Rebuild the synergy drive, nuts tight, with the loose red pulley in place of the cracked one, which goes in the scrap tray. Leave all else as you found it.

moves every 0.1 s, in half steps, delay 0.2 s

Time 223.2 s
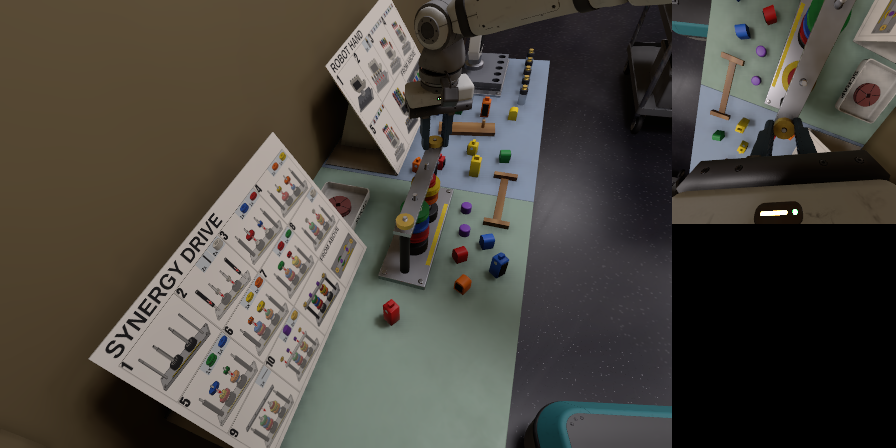C547 R530620411499600500400499509027e590533346

R502500501500622500500
R502500501500622500500
R502500501500622500500
R502500501500622500500
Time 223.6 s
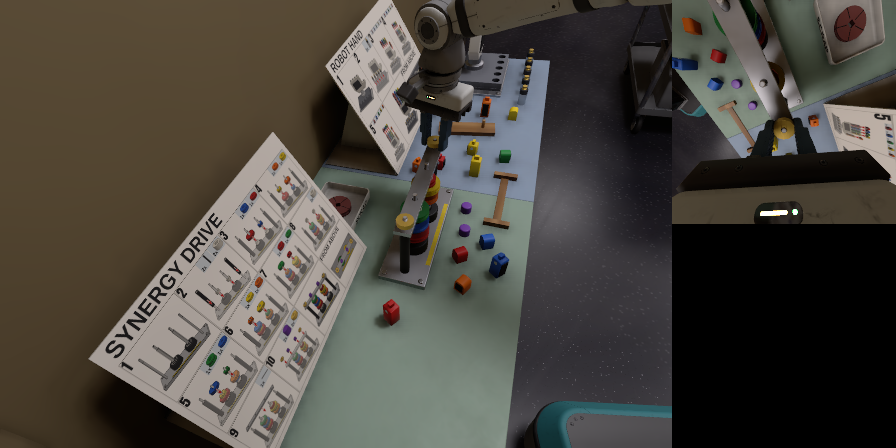C547 R530620411499600500439499580027e590533346

R502500501498622499500
R502500501498622499500
R502500501500622500500
R500500500500622500500
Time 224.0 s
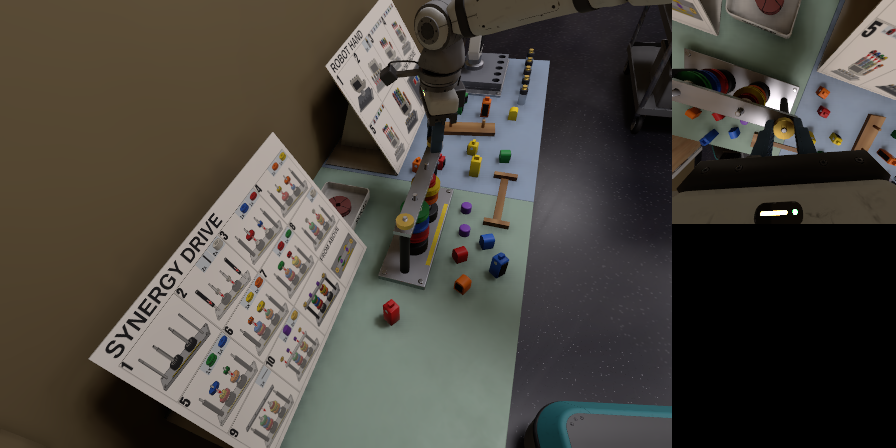C547 R530620412499600500519500598027e590533346

R500500500498622499500
R500500500500622500500
R500500500500622500500
R500500500499622502500
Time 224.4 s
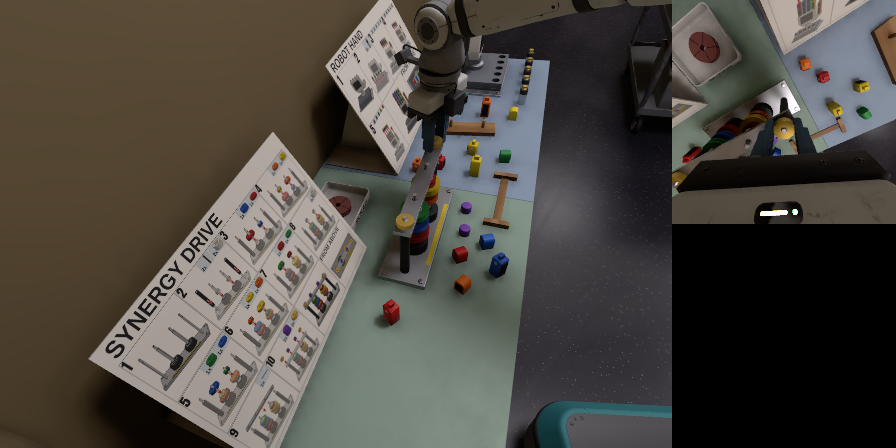C547 R530620412499600501586500552027e590533347

R500500500500622500500
R500500500500622500500
R500500500499620502500
R500500500500620500500
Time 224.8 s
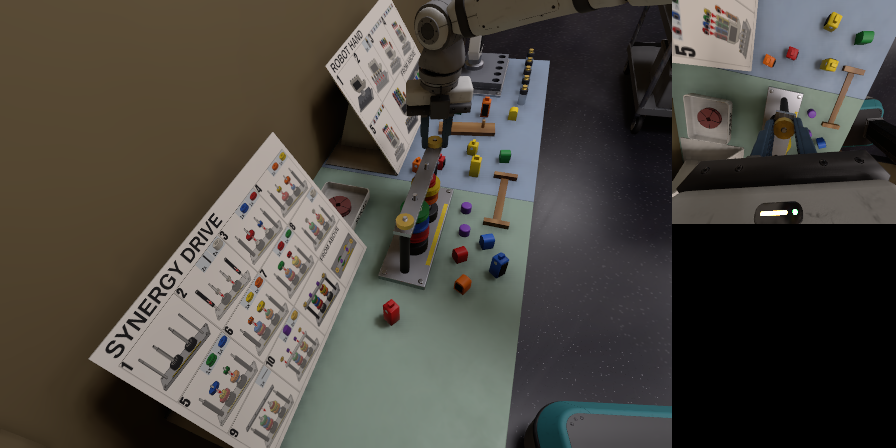C547 R530620412499600501596501471027e590533347

R500500500500622500500
R500500500500622500500
R500500500500622500500
R500500500500618500500
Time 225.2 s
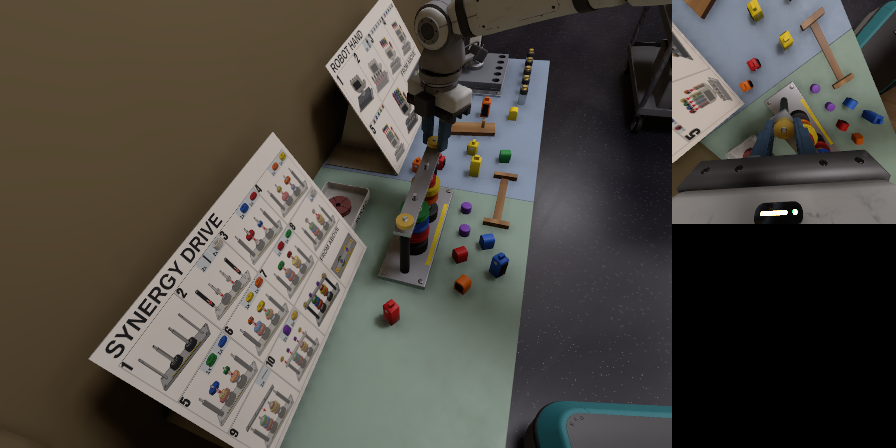C547 R531620412499600500543501409027e590533347

R499500502500602500500
R499500502500578500500
R499500502500546500500
hold
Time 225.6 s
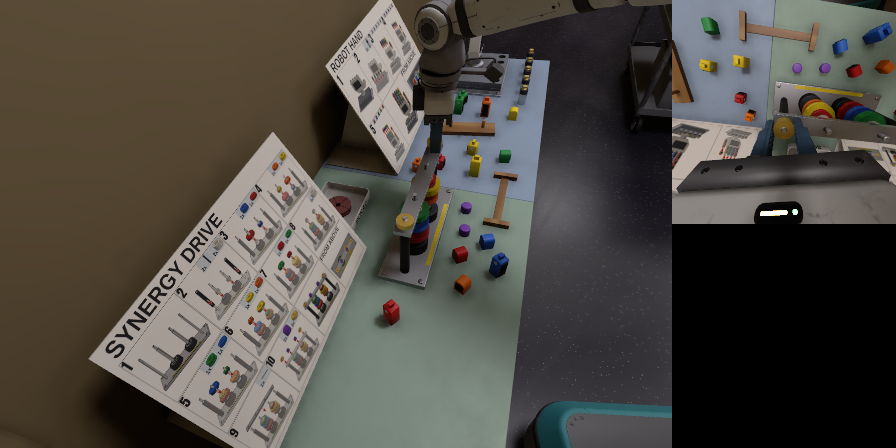C547 R531621412499600500469500405027e590533347

hold
hold
R499500502500500500510
hold
hold
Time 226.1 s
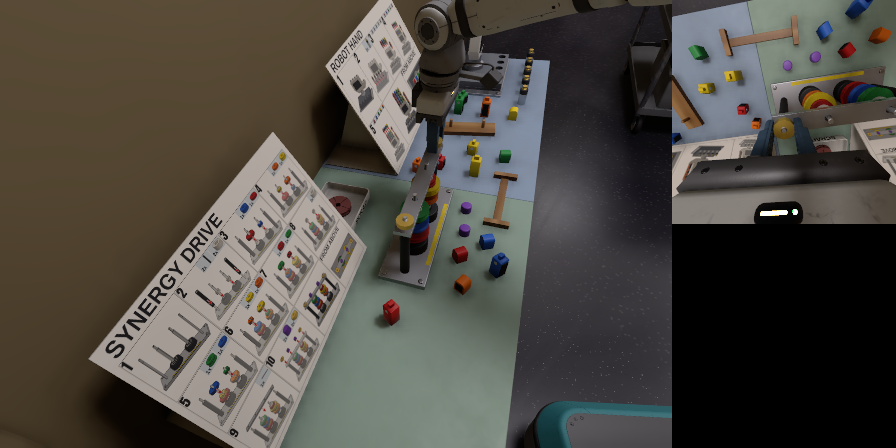C547 R531621412499600500456500410027e590533347

hold
hold
hold
R500498500500484500500
R500498500500460500500
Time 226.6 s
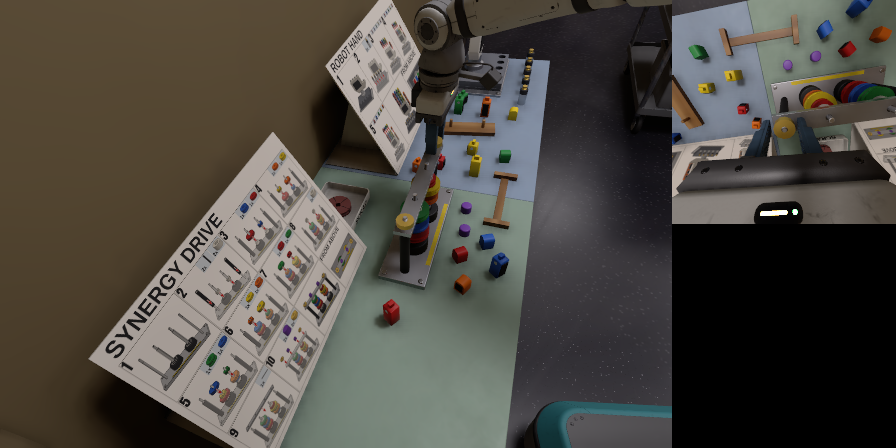C547 R531621412499600500456500410037e590534347

R500498500500428500500
R500500500500402500500
R500500500500386500500
R501500498500380500500
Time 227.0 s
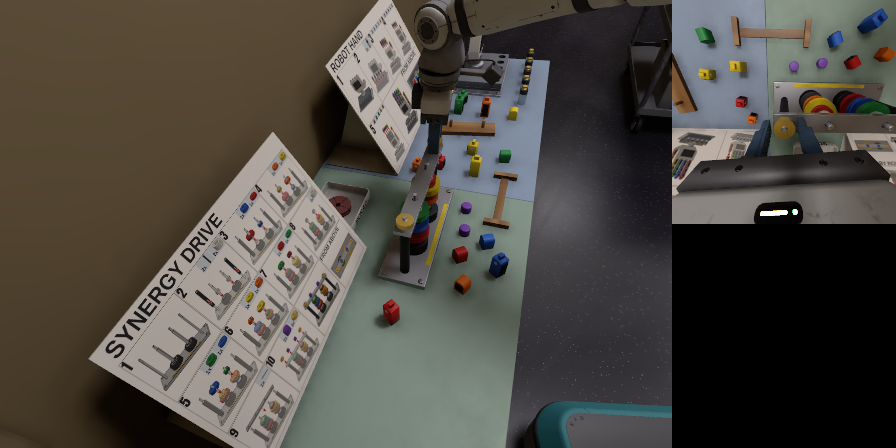C547 R530620412499600500489500401037e590533347

R501498498500378500500
R500498500499378502500
R500498500499378502500
R502500501500380500500
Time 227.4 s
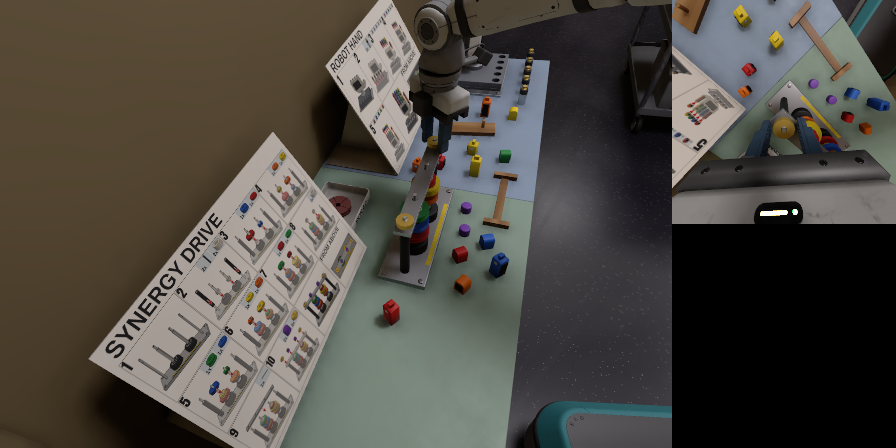C547 R530620412499600501566501424037e590533346

R500500500500380500500
R500500500500378500500
R500500500500378500500
R501498498500378500500
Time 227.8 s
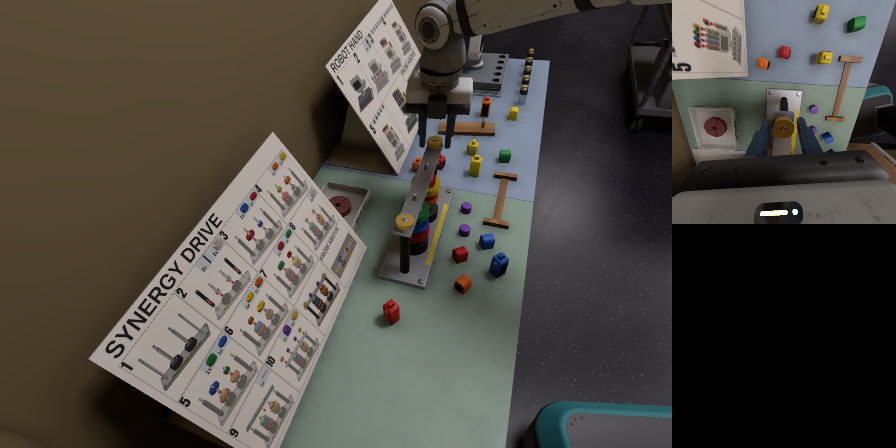C547 R530620412499600500600501498037e590533347

R501498498500380500500
R500500500500380500500
R502500501502380501500
R500500500500378500500
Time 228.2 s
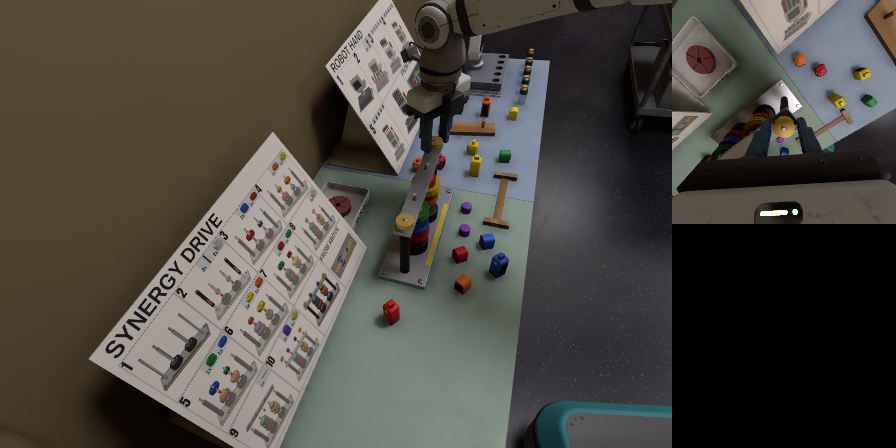C547 R530620411499600500569501573037e590533346

R500498500500378500500
R500500500500378500500
R500500500502378501500
R500500500500380500500
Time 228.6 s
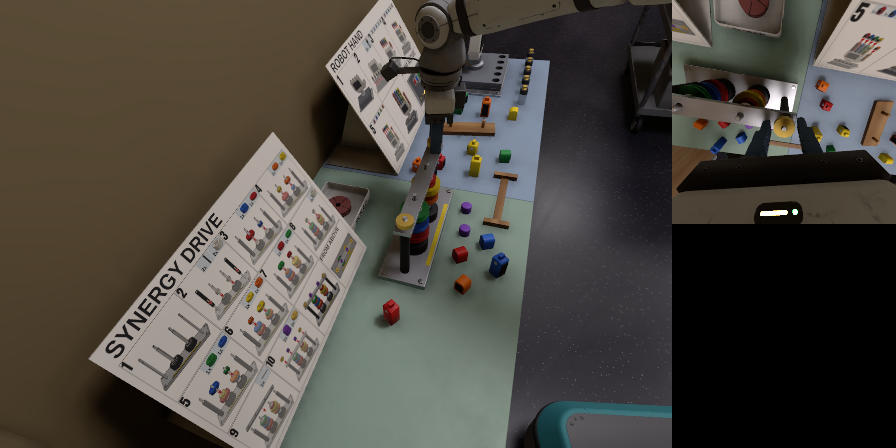C547 R530620412499600500492500600037e590533347

R500500500500380500500
R500500500500380500500
R502498501502378501500
R500498500500378500500
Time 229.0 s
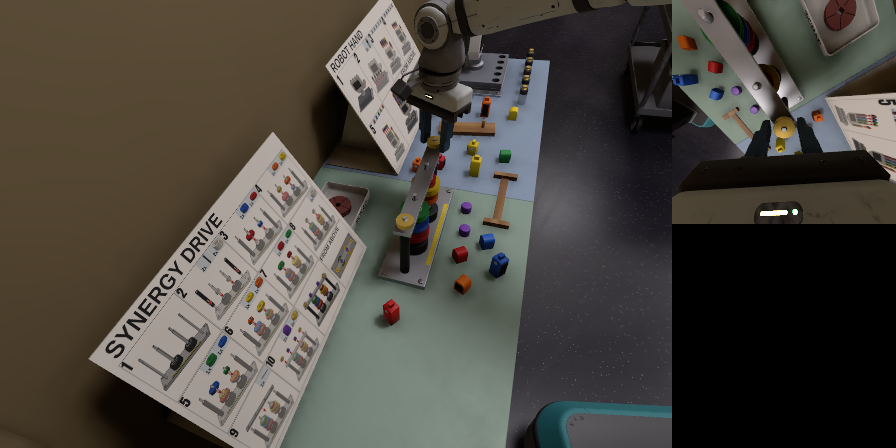C547 R530620412499600500421499561037e590533347

R500500500500388500500
R500500500500408500500
R500500500500438500463
R500498500500470500500
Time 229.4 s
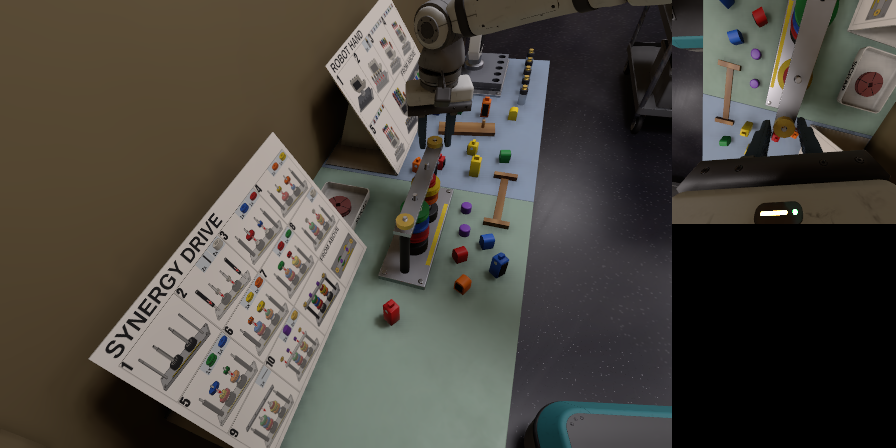C547 R530620412499600500401500486037e590533346

R500500500
hold
hold
hold
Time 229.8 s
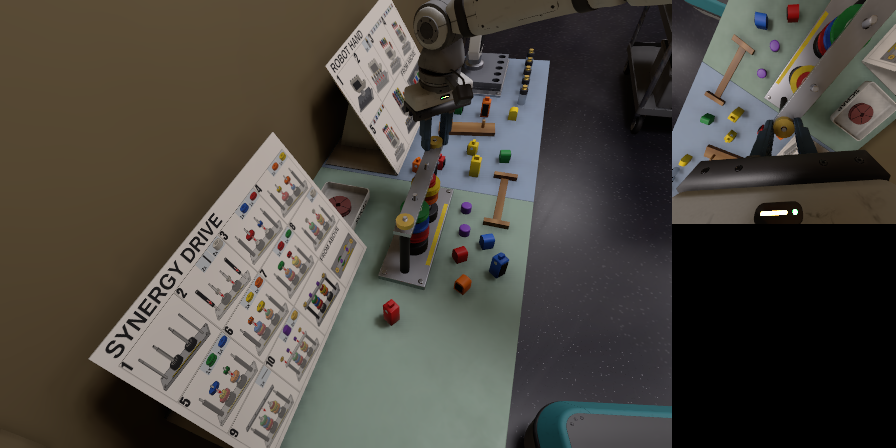C547 R530620412500600500406500467027e590533346

R500500500500516500500
R500500500500540500500
R500500500500570500500
R500500500500598500500
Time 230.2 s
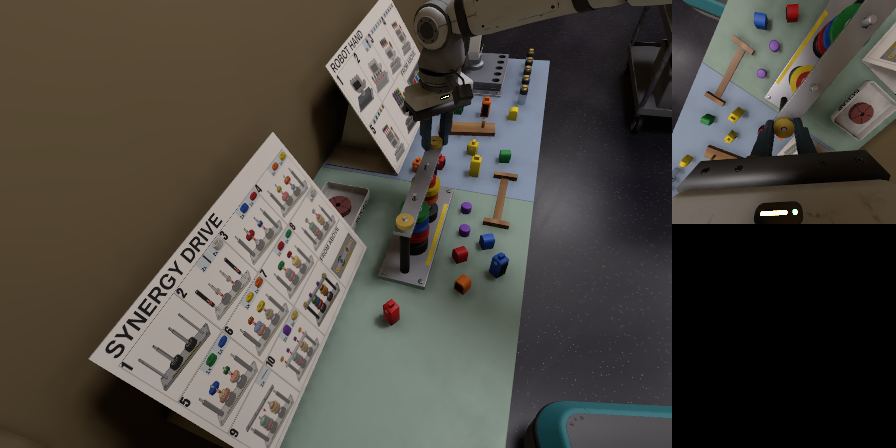C547 R530620412500600500404500473027e590533347

R500500500500614500500
R500500500500620500500
R500500500500622500500
R500500500500622500500
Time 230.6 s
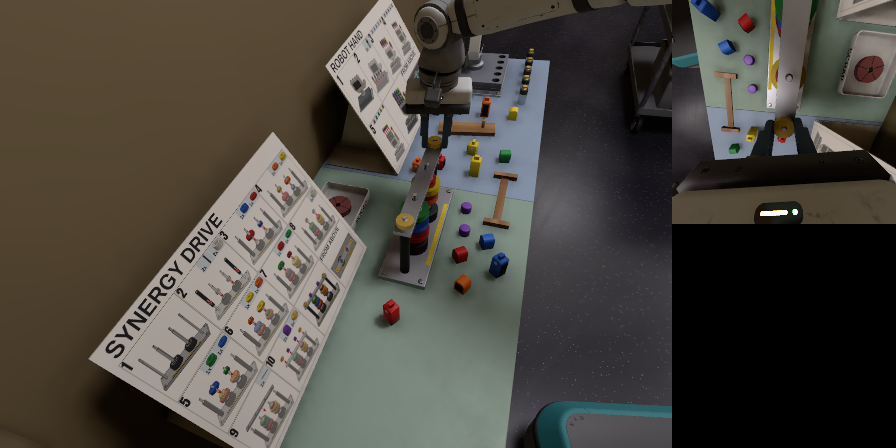C547 R530620412499600500408499539027e590533347

R500500500500622500500
R500500500500622500500
R500500500500622500500
R500500500500620500500
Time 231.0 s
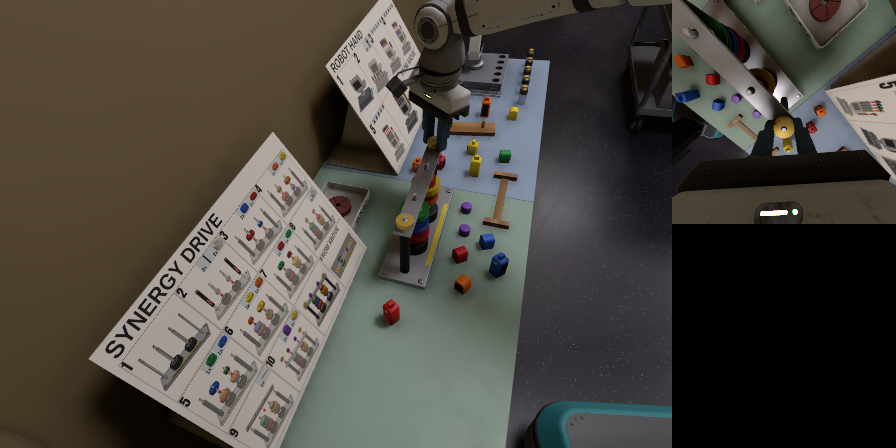C547 R530620412499600500468500595027e590533347

R500500500500620500500
R500500500500622500500
R500500500500622500500
R500500500500622500500
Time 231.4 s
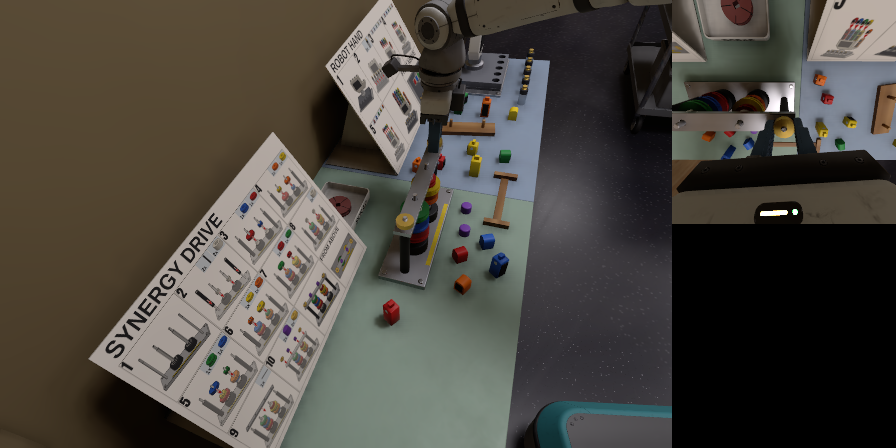C547 R530620412499600500548500588027e590533346

R500500500500622500500
R500500500500622500500
R500500500500620500500
R502500501500620500500
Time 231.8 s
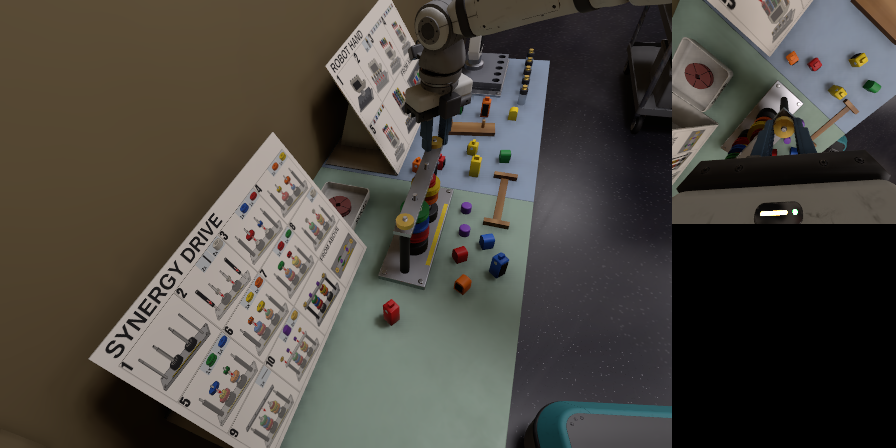C547 R530620412499600501597501522027e590533346

R502500501500622500500
R502500501500622500500
R502500501500622500500
R502500501500622500500
